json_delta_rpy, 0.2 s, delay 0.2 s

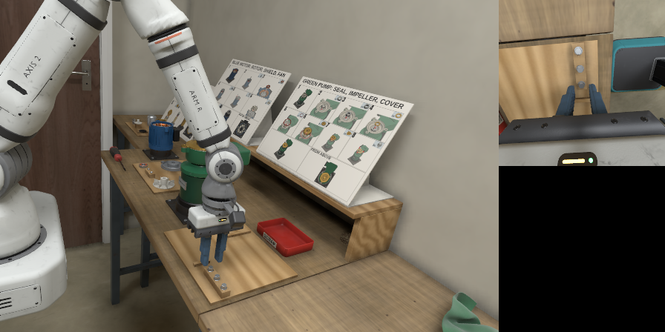R 445 -157 837, -1 0 -100, -100 -3 1, 24. Camera 137 -709 1292, 52 78 -35, 85 -51 14

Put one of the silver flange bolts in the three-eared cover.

{"arm": {"position": {"x": 0.1, "y": -0.1, "z": -5.1}}}
